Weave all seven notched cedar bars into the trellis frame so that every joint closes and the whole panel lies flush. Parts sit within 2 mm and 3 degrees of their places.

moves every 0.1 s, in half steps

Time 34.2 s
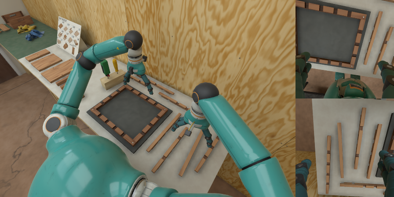C547 R539639328500600500417500556126t500425646i512574647m488574647e557593256 L484626389500600500583500444126t500575645i512426647m488426647e422602411

hold
R500494500 L500494500
R499482498e494478496 L499480498e499482496
R499466498502500499500e486456491 L499464496502500499500e495464493
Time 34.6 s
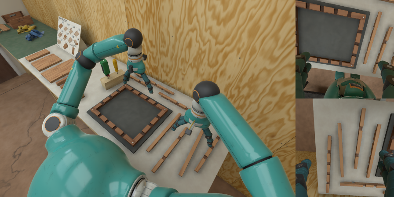C547 R539636328500600500417500556126t500425646i512574647m488574647e556592256 L484623389500600500583500444126t500575645i512426647m488426647e422601411

R497450499e481442490 L499450496e494452490
R497444499502500499500e480442493 L497446499502500499500e498452488
R499446498e482442492 L499446498e498452488
R499454498e482440492 L499454498e496454489
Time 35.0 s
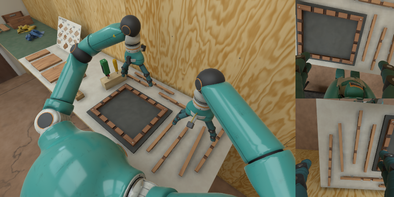C547 R539625328501600501417500556126t500425646i512574647m488574647e552579254 L484611388501600501583500444126t500575645i512426647m488426647e421590408

R499456498e480438493 L499456498e493456488
R499456498e477438492 L499454498e495456487
R500460500501500497500e477438492 L499458498e494458485
R500462500e476438494 L500462500e494460483
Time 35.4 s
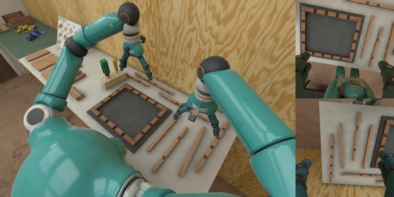C547 R539616327502600502417500556126t500425646i512574647m488574647e547566252 L484602388501600501583500444126t500575645i512426647m488426647e420581405

R501464502500500500500e473436497 L501464504e493462481
R501476504499500503500e473438502 L502478506e491468482
R504492505497500503500e479454508 L505496507498500501500e492482486
R504504505e493480509 L505508507496500501500
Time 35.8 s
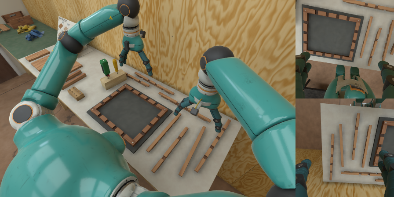C547 R539611328500600500417500556126t500425646i512574647m488574647e542553253 L484598389500600500583500444126t500575645i512426647m488426647e419573401

R503508503498500501500e502500506
hold
hold
hold
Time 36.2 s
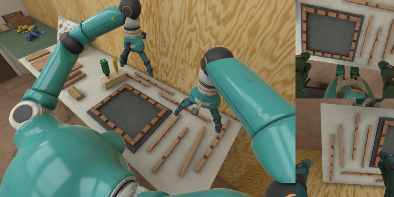C547 R539612328500600500417500556126t500425646i512574647m488574647e542553254 L485599389500600499583500444126t500575645i512426647m488426647e419574402

B504502497
B515508487
B529515475
B539521466
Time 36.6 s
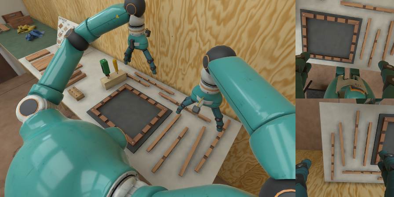C547 R542612331500600501420500560126t500425646i512574647m488574647e541553256 L490598395500600500580500440126t500575645i512426647m488426647e424574409

B541522464
B535519469
B522512480
hold
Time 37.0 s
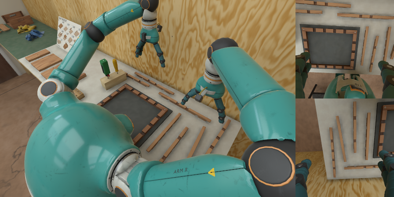C547 R547612340500600500425500566126t500425646i512574647m488574647e540553264 L500599407500600499575500434126t500575645i512426647m488426647e436574426

hold
hold
hold
hold
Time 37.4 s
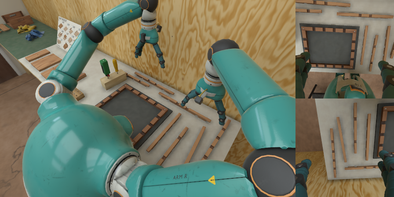C547 R546612338500600500425500566126t500425646i512574647m488574647e540553263 L500599405500600500575500434126t500575645i512426647m488426647e436574426

hold
hold
hold
hold
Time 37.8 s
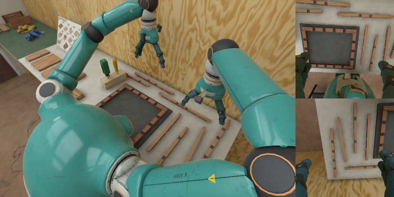C547 R546612338500600500425500566126t500425646i512574647m488574647e540553263 L500599405500600500575500434126t500575645i512426647m488426647e436574426

hold
hold
R506498498
R512498493502504499500
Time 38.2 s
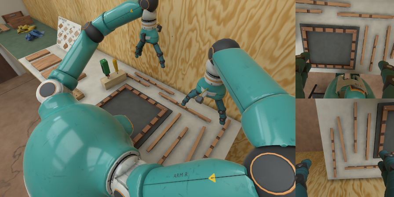C547 R547612338500600500425500566126t500425646i512574647m488574647e540553263 L500599405500600500575500434126t500575645i512426647m488426647e436574426

R523496487504508499500
R534494483506510498500e501508474
R543494479507510497500e499508468
R549496472509512496500e503514463
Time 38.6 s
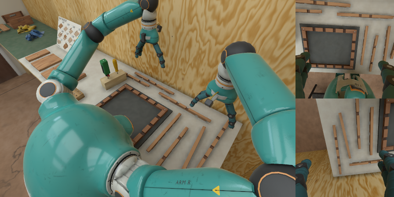C547 R555611334502600505430498571126t500425646i512574647m488574647e541555258 L500599405500600500575500434126t500575645i512426647m488426647e436574426

R557500465509516496500e508522458
R564504460509518496500e511528455
R568510459510518498500e512536454
R567516457511518500500e515540456
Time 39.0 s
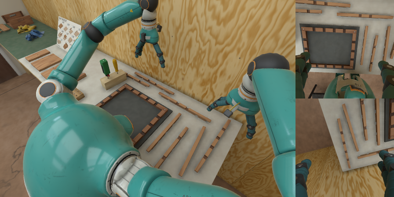C547 R569612325504599512440492579126t500425646i512574647m488574647e543561249 L500599405500600500575500434126t500575645i512426647m488426647e436574426

R567528457509518501500e518548459
R564536460509516501500e519550460
R561552464508514503500e526560467
R556558472507512506500e529564474
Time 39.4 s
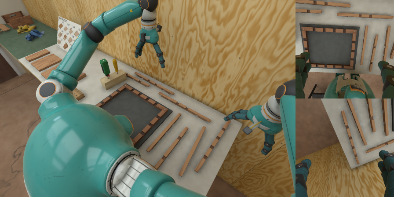C547 R582621317503598519449485585126t500425646i512574647m488574647e548573240 L500598405500600500575500434126t500575645i512426647m488426647e436574426

R549570481505510507500e529562487
R540578493503506507500
R531580507501502508500e536566505
R522586517498498507500e539566517
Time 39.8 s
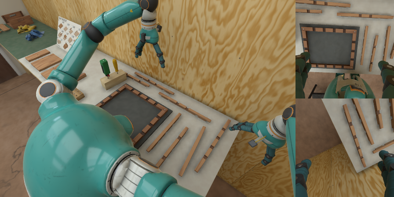C547 R590638317497598521453480586126t500425646i512574647m488574647e555587239 L500599405500600500575500434126t500575645i512426647m488426647e436574426

R514582531498494505500e539562528
R506582538495492504500e538558537
R498580546493488503500e534548545 Le500500500
R492572550492486501500e533540552
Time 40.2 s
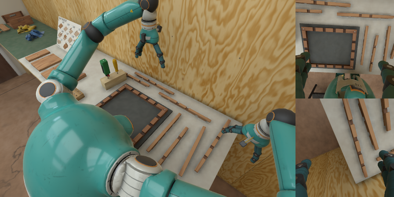C547 R591655326493598516448483583126t500425646i512574647m488574647e563600247 L500599405500600500575500434126t500575645i512426647m488426647e436574426

R490562553491484499500e528528556
R485558551490484497500e524524557
R486540553492484495500e519516555
R483548545490484495500e519520555
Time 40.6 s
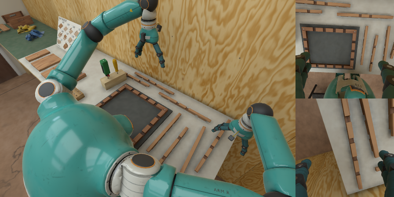C547 R588667336493599508438489577126t500425646i512574647m488574647e568605259 L500599405500600500575500434126t500575645i512426647m488426647e436573425

R489536543491484493500e514510548
R489524538493484492500e510502543
R489518532495486493500e507500540
R490516525495490493500e506500532
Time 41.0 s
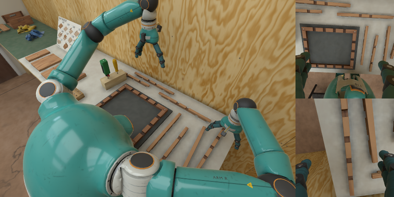C547 R586672344498600502429497571126t500425646i512574647m488574647e571607269 L500599405500600500575500434126t500575645i512426647m488426647e436574426

R495510519496492495500e503498525
R494510513497494497500e503500518
R498502507
hold
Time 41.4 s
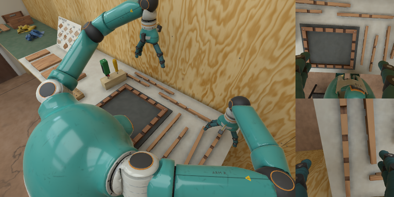C547 R585674346500600500427500568126t500425646i512574647m488574647e571607273 L500599405500600500575500434126t500575645i512426647m488426647e436574426

hold
hold
hold
R498504501t500505500i500495500m500495500
R498508501t500512500i500488500m500488500
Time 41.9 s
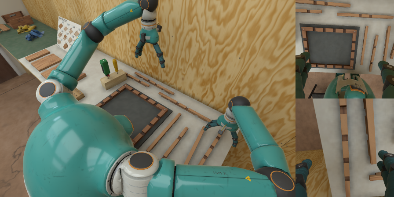C547 R585675346500600500427500568125t500428646i512570647m488570647e571607273 L500599405500600500575500434126t500575645i512426647m488426647e436574426

R500512500t500511500i500489500m500489500
R501510502t500510499i500490499m500490499
R501510502t500507500i500489500m500489500
R498510501t500506500i500489500m500489500
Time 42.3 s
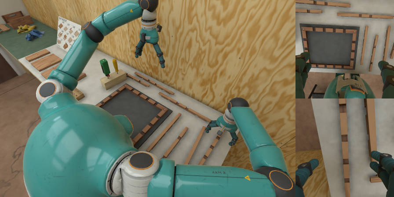C547 R585677347500600500427500568097t500441646i512555647m488555647e571608274 L500599405500600500575500434126t500575645i512426647m488426647e436574426

R498512501t500505500i500488500m500488500
R500512500t500506500i500489500m500489500
R500512500498498501500t500507500i500489500m500489500
R498510501t500508500i500488500m500488500
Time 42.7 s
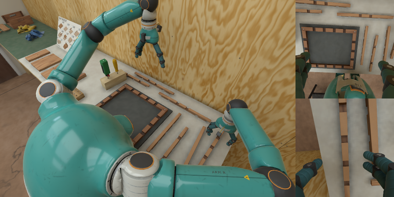C547 R585679347499600500426500568076t500449646i512542647m488542647e572609274 L500599405500600500575500434126t500575645i512426647m488426647e436574426

R496510501499500498500t500509500i500488500m500488500
R497512499t500509500i500488500m500488500
R497512499500500500500t500509500i500489500m500489500
R498514501t500509500i500495500m500495500
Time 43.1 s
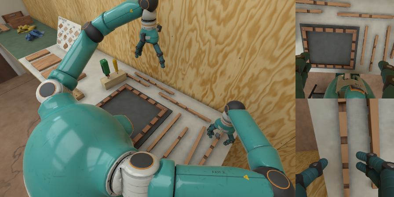C547 R584682347500600500426500568052t500459646i512528647m488528647e572610274 L500599405500600500575500434126t500575645i512426647m488426647e436574426

R498522501t500512500i500495500m500495500
R499532503t500512500
R499542503t500503499i500496499m500496499
R499546503t500509497i500489497m500489497
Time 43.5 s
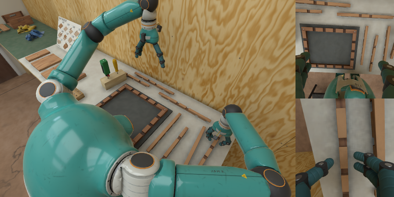C547 R584689347500600499426500568037t500470645i512524646m488524646e572613275 L500599405500600500575500434126t500575645i512426647m488426647e436574426

R500538500t500506500i500495500m500495500
R499524498t500504501i500497501m500497501
R499510498t500503501i500498501m500498501
Rt500504500i500496500m500496500
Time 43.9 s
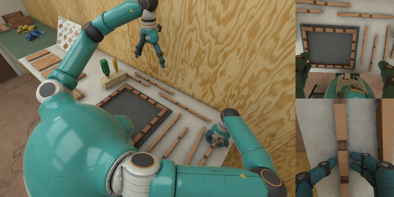C547 R584694347500600500426500568025t500476646i512518646m488518646e572616276 L500599405500600500575500434126t500575645i512426647m488426647e436574426

Rt500505500i500495500m500495500
Rt500505500i500495500m500495500
Rt500505500i500495500m500495500
Rt500505500i500495500m500495500
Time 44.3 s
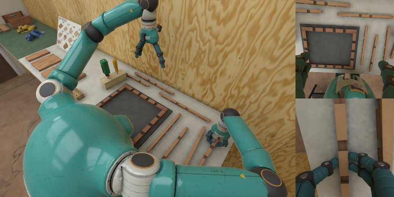C547 R584694347500600500426500568015t500481646i512514647m488514647e572616276 L500599405500600500575500434126t500575645i512426647m488426647e436574426

R500496500t500503499i500498499m500498499
R501488497t500513495i500491496m500491496
R502474499t500522489i500483492m500484492
R500460500t500527486i500480490m500480490
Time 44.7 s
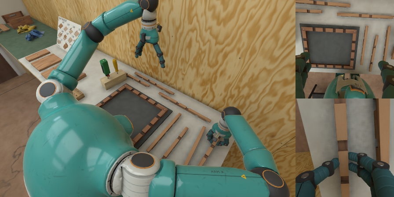C547 R584690347500600500426500568012t500483645i512513646m488512646e572615275 L500599405500600500575500434126t500575645i512426647m488426647e436574426

R500452500t500525487
R500452500t500525487i500479490m500480490
R500470500
R500490500m500480491
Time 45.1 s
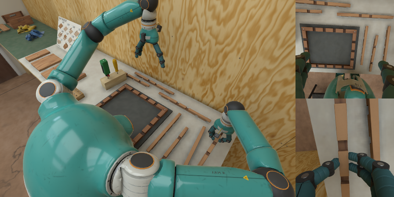C547 R584682347500600500426500568012t500483645i512512646m488512646e572611274 L500599405500600500575500434126t500575645i512426647m488426647e436574426

hold
hold
R487492509500494500500e501492508 L495504510500494500500t500496500i500504500m500504500e488494502
R469486519499486498500e502490516 L490510523500486500500t500488500i500512500m500512500e472488506
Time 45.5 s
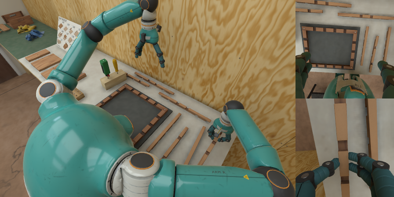C547 R582681348500600500424500565012t500484645i512512646m488512646e572610275 L499599407500600500577500437126t500572646i512429647m488429647e435574426

R443484530497478499500 L482526543500476500500t500488500i500512500m500512500e458486512
R422484537497470497500 L479542557500470500500t500490500i500511500m500511500e448488516
R410486545497464497500 L480550564500466500500t500493500i500511500m500511500e445486513
R405490547497462497500 L480554565500464500500t500495500i500511500m500511500e451494512
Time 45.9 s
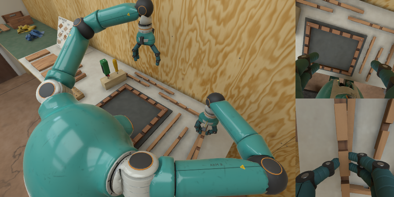C547 R565678356503600498412503546012t500484645i512512646m488512646e572610282 L495608419500600500590500456098t500559646i512444647m488444647e425571429

R403492548497462499500 L478556566500464500500t500495500i500511500m500511500e457510517
R402494546500464500500 L477562567500462500500t500494500i500511500m500511500
R403494548500462500500 L477566567500462500500t500492500i500511500m500511500
R404496550501462502500 L478568566500464500500t500491500i500511500m500511500
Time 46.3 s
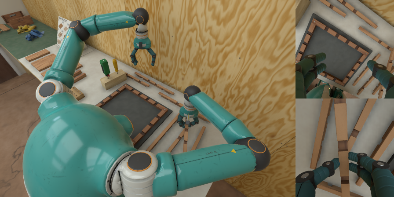C547 R544677366504600498402504520012t500484645i512512646m488512646e571612297 L490622433500600499598500482077t500551646i512458647m488458647e417575433

R404496550501462502500 L479564562502464499500t500491500i500512500m500512500
R400498547500462500500 L481564561502462499500t500491500i500512500m500512500
R400500547500464500500 L481564561500464500500t500491500i500512500m500512500
R401500549500464500500 L481568563500464500500t500491500i500506500m500506500
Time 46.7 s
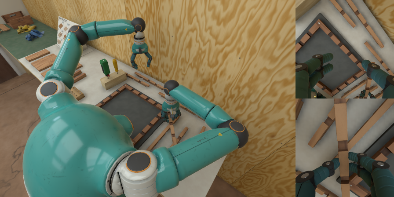C547 R523676377504600499400504493012t500484645i512512646m488512646e565615314 L486636446500600499600500509052t500541646i512471647m488471647e413582436

R402498546500462500500e458500587 L480570564502464499500t500489500i500505500m500505500
R401500544501462502500 L478572564502462499500t500488500
R404502546501462502500 L477572567500462500500t500497499i500505499m500505499
R405500549500462500500 L479570568499464498500t500489496i500510497m500510497
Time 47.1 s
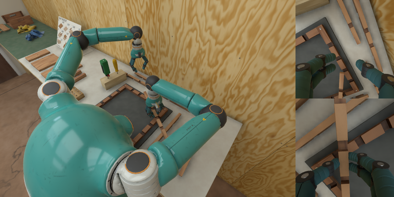C547 R502676387504600500407504465012t500484645i512512646m488512646e555616332 L481651461500600499593500537037t500530646i512476646m488476646e410589439

R404502552500462500500 L479574568500464500500t500496499i500502499m500502499
R404502550501464502500 L479576568502464499500t500490498i500504499m500504499
R401502544503462501500 L480574565502464499500t500501502i500495502m500495502
R404506539502462499500 L483572560500464500500
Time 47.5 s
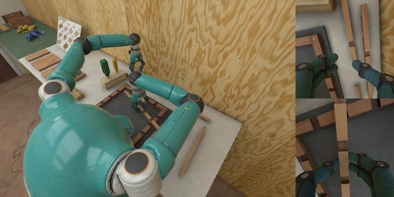C547 R481677397504600501420504440012t500484645i512512646m488512646e540617348 L477667475500600499580500560029t500524645i512478646m488478646e411598440

R404514539502464499500 L482574558500464500500i500496501m500496501
R412520538501468502500 L482576554502468499500i500498500m500498500
R439526526501478502500 L487560539502478499500
R465528514502486499500 L492544523503486501500
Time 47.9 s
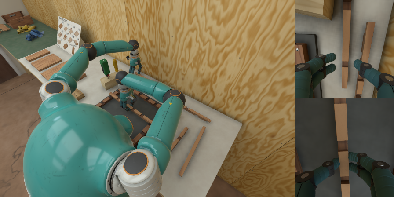C547 R465682404503600502434504425012t500484645i512512646m488512646e524619357 L473681485501600499566500575034t500526646i512475647m488475647e415607441

R486518503 L498522507
L501508502
hold
hold
